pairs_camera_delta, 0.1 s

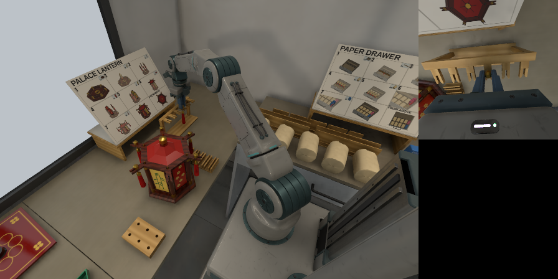R -143 -180 1017, -1 72 69, 49 -60 63, 14. Base. Camera 1525, 1 -72 -70

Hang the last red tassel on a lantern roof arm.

position x=+3 y=-2 z=-4 grip=-14 | base forward=+0 left=+0 turn_left=+0.0
